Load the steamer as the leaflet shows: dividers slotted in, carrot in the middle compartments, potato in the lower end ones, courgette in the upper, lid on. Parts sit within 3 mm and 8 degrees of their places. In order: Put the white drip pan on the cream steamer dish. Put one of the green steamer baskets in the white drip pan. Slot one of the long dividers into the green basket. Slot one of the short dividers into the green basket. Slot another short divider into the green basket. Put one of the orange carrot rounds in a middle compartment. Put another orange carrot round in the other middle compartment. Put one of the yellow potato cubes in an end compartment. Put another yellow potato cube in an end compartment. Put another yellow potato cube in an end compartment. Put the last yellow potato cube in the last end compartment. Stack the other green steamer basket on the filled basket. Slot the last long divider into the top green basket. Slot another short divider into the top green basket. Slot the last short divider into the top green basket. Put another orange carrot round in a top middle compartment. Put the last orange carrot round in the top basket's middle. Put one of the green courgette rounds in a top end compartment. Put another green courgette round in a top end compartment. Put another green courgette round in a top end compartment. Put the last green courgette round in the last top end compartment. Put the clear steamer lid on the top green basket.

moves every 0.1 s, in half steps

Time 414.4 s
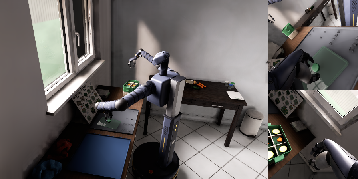C528 R503710813500600500401500484014t515532625i521561625m504561626r488562622l472563609e584687772 L454771610500600499446499416026t515481625i515425626m507457574r490460566l479461559e486686543

L502514501
hold
L500500500
L500500500
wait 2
Lt500494500i500506500
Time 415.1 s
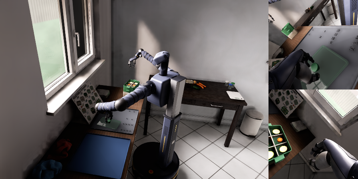C528 R503710813500600500401500484014t515532625i521561625m504561626r488562622l472563609e584687772 L454772610500600499446499416025t515481625i515425626m507457574r490460566l479461559e486686543

hold
Li500506500
Lt500495500i500506500
Lt499500500i500502500
Lt500491498i501511497m500500499r500499499
